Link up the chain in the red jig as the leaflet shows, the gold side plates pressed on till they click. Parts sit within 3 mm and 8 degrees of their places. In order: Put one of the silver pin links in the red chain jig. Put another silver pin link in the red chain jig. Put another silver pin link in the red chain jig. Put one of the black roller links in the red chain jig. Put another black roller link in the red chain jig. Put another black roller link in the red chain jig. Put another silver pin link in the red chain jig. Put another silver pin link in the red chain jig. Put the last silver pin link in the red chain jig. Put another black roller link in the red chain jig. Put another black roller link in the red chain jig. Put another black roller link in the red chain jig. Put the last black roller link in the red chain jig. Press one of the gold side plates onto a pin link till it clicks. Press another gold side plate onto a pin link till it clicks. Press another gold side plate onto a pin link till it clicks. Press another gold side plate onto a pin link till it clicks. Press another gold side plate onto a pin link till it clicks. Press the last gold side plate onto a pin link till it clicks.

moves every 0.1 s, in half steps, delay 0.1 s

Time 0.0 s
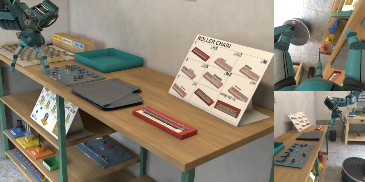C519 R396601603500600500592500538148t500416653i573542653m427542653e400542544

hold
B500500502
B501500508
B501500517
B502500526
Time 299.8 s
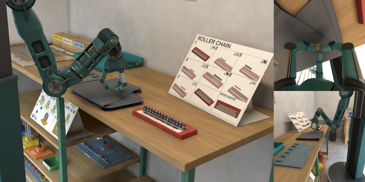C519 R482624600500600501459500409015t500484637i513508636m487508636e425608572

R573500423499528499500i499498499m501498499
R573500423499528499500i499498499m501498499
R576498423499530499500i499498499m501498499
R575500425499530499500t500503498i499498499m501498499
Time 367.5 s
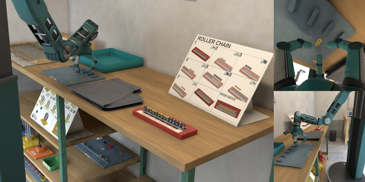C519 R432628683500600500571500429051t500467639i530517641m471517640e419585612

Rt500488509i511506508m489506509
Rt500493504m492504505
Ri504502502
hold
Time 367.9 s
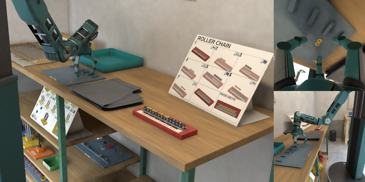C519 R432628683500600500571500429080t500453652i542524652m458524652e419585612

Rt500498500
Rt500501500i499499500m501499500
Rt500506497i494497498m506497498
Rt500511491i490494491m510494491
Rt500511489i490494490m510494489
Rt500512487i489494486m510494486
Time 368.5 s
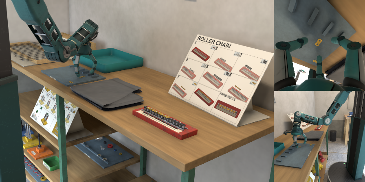C519 R432628683500600500571500429070t500458649i538522650m463522650e419585612

Rt500511492i490494491m510494491
Ri491495495m510494495
Ri491495499m509495499
Rt500502499i495497499m505497499
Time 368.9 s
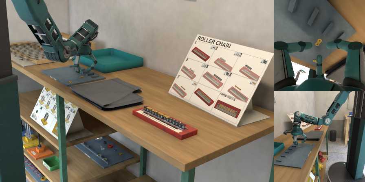C519 R432628683500600500571500429041t500472637i525514637m475514637e419585612

Rt500503500i496498500m504498500
Rt500505500
Rt500504499i497499498m502499498
Rt500500499i499499500m501500500
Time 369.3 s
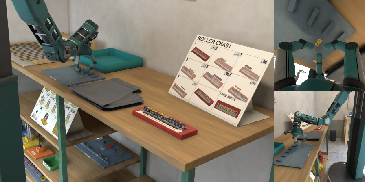C519 R432628683500600500571500429030t500475637i519511637m481511637e419585612

Rt500501499i498499499m502499499
Rt500505498i493496496m507496496
Rt500502500i501500500m499500500
Rt500501501m498501501
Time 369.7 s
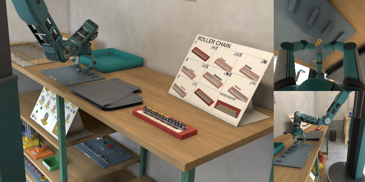C519 R432628683500600500571500429021t500479635i515509634m485509634e419585612

hold
hold
R500520500500502500500
R501538501500504500500
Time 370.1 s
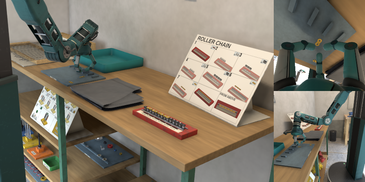C519 R432628683500600500571500429026t500479636i518511636m482510636e419585612

R500542500
R500532500
R500520500
R500508500
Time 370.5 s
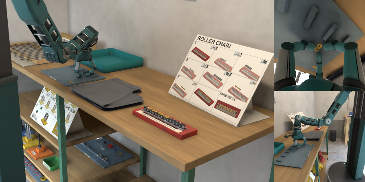C519 R432636683500600500569500428026t500479636i519511636m482511636e419586610

R500502500
Rt500503500i498499500m502499500
Rt500505500i496498500m504498500
hold
Rt500504500i496498500m504498500
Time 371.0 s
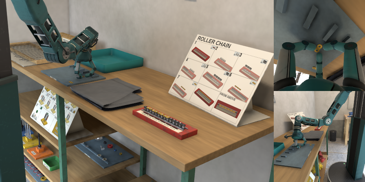C519 R432637683500600500569500428022t500481636i517510636m483510636e419586610

Rt500503501i496498501m504498501
Rt500503501i496498501m504498501
Rt500500499i498499499m502499499
R500504500i498499497m502499497
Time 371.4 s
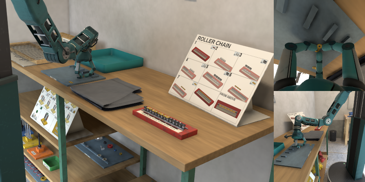C519 R432636683500600500569500428016t500484637i514508637m486508637e419586610

R500498500
R500488500
R501478499t500502499m501499500
R506472494500502500500i500499500m500499500
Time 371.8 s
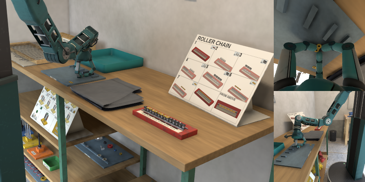C519 R432636683500600500569500428016t500483636i513508635m487508635e419586610

R516468477500510500500
R531466455500518500500
R549462434500524500500
R560462419499528501500
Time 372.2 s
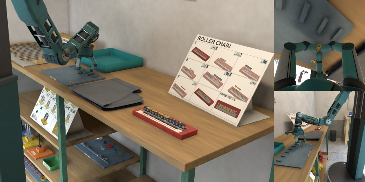C519 R435629679500600500565500424016t500483636i514508635m486508636e419588607

R563474414499530501500
R564490412499528501500
R563500414499528499500
R563502414499528499500
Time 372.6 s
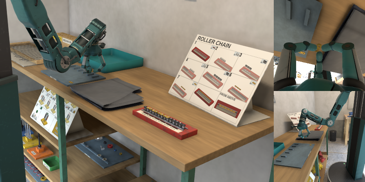C519 R448624661499600501548501412016t500483636i514508636m486508636e422593596

R563502414499530499500
R564500412497530500500
R564500412497528500500t500502498i500499500m500499499
R564500412499528499500i501499500m500499499
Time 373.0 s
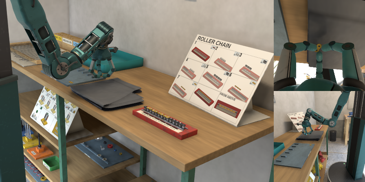C519 R462624643500600500528501404016t500483636i514508636m486508636e423596586

R563500414499528499500i501499500m500498500
R563500414499528499500i501499500m500498500
R563500414499528499500i500499500m500498500
R563500414499528499500t500502499i500498500m501498499
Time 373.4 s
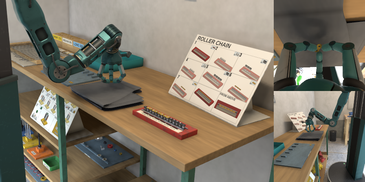C519 R475624625500600500508500400016t500484635i514508636m486508636e425596579

R564500415499528501500i500498500m501498499
R564500415499528501500i500498499m501498499
R563500414499530499500i500498499m501498499
R564500412499530499500i500498499m501498499
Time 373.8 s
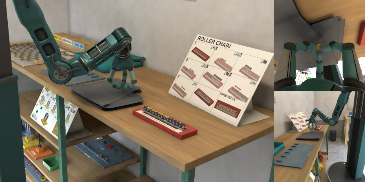C519 R488624606499600500487500401016t500484636i514508636m486508636e430596574

R564500412499528499500i500498500m501498499
R564498412499528499500i500498500m501498499
R563500414499528499500i500498500m501498499
R564500415499528499500i500498499m501498499
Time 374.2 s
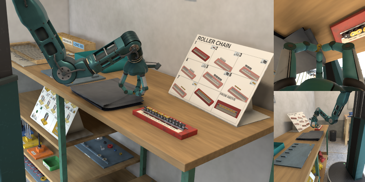C519 R502624588499600500467500406016t500484636i514508636m486508636e436593568

R563504414499528499500i500498499m501498499
R563506414499530499500i500498499m501498499
R563506414499530499500i500498499m501498499
R563502414499528499500i500498499m501498499
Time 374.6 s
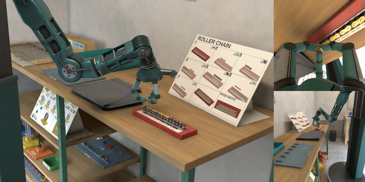C519 R515625570499600500448500415016t500484636i514508636m486508636e445589561

R563502414499528499500i500498500m501498499
R562502415499528499500i500498500m501498499
R556502424499526499500i500498500m501498499
R547504437499522499500i500498499m501498499
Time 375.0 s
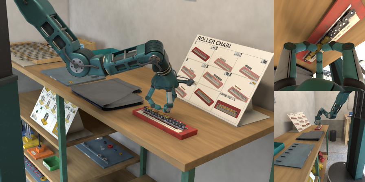C519 R529625552499600500431499428016t500484636i514508636m486508636e454581553

R532506458500514497500i500498499m501498499
R516506477500508497500i500498499m501498499
R507502490i500498499m501498499
Ri500498499m501498499
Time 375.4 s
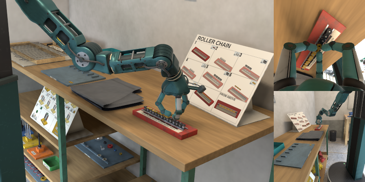C519 R536627542499600500423500436016t500484636i514508636m486508636e459575548

Ri500498500m501498499
Ri500498500m501498499
Ri500498500m501498499
Ri500498499m501498499
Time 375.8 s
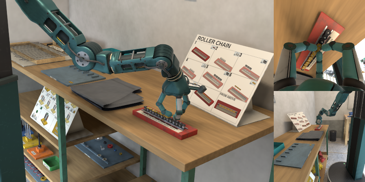C519 R536626541500600500423500436016t500484636i514508636m486508636e459575548

Ri500498499m501498499
Ri500498499m501498499
Ri500498500m501498499
Ri500498500m501498499
